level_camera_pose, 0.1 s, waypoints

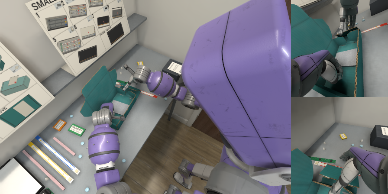R -95 710 568, -58 82 -5, 40 33 85, 96, tips 15 -12 123, 21 105 124, 4 106 125, -12 107 121. L -182 755 379, -1 100 2, 19 2 -98, 0, tips 15 -42 121, 21 -53 123, 4 -56 123, -12 -61 122. Base. Camera 1620, 0 83 56, 100 0 0
R476678392442582495540533585096t500500500i500500500m500500500r500500500 L454689345499600502519502402000t500500500i500500500m500500500r500500500 B500500500

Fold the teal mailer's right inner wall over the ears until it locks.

R476677392443578473533551579096r500501500 L455693344501600500520500402010t500507503i501493503m500497502
